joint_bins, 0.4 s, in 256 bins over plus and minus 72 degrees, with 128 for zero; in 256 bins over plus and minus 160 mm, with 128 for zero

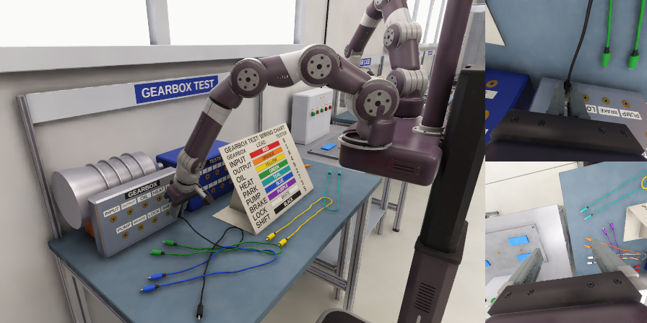R joints 41 22 1 116 0 40 -41, 333 -421 1178, 0 0 -100, 0 100 0, 94. L joints 34 60 28 64 -118 -16 87, 535 439 930, 42 -1 -91, 2 100 -1, 12. Torso joints 881. Base. Camera -156 966 1431, 58 -73 -36, -78 -62 0

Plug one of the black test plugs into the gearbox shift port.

128 128 128 128 128 128 128 255 126 137 118 127 120 127 138 0 128 128 128 128
